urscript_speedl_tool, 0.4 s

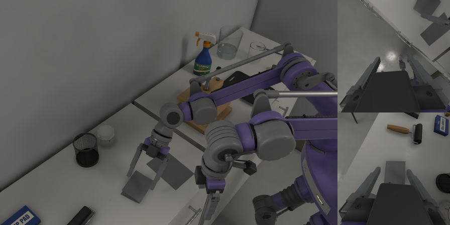R -19 891 579, -35 79 -50, -89 -11 45, 77. L 155 737 425, 0 100 0, -9 0 100, 80. Camera 952, 6 70 71, 100 -8 0

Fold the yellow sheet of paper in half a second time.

speedl(in_tool([0.004, -0.021, -0.014, -0.39, -0.30, 0.97]), a=5) # right
rq_move(9) # right
speedl(in_tool([0.000, 0.000, 0.000, 0.00, 0.00, 0.00]), a=5) # left
rq_move(0) # left
